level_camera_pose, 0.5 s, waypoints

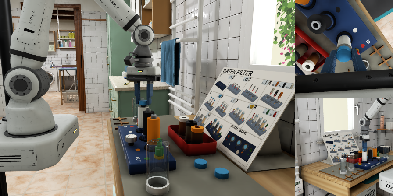R -14 153 794, 0 100 0, -91 0 42, 33. Base. Camera 309, 0 18 98, 100 0 0
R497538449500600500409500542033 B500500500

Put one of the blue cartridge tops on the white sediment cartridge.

R497540449500600500409500542049
